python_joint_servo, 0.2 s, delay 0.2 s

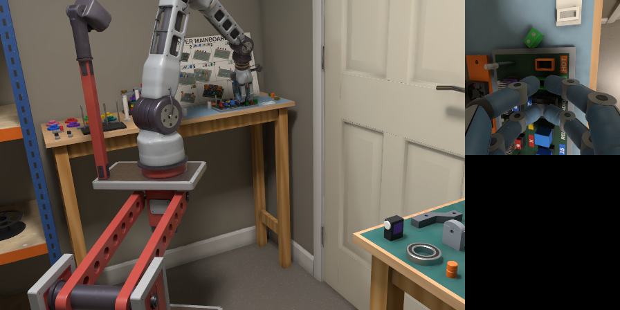R joints 30 16 115 25 35 98, 811 -218 890, 36 7 -93, -77 -54 -34, 4, tips 18 -10 146, 18 10 147, -18 8 146, -18 -10 147. Torso joints 262. Base. Camera -1072 -509 1272, 93 18 -32, 17 -98 -6
arm.servo_j([0.527, 0.279, 2.006, 0.429, 0.610, 1.705])
arm.gripper.move(0.004)
arm.move_thumb(0.018, -0.010, 0.146)
arm.move_index(0.018, 0.010, 0.147)
arm.move_middle(-0.018, 0.008, 0.146)
arm.move_ring(-0.018, -0.010, 0.147)
torso.move(0.262)
base.move(0.000, 0.000, 0.000)

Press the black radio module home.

arm.servo_j([0.518, 0.252, 1.998, 0.385, 0.623, 1.758])
arm.move_middle(-0.018, 0.021, 0.152)
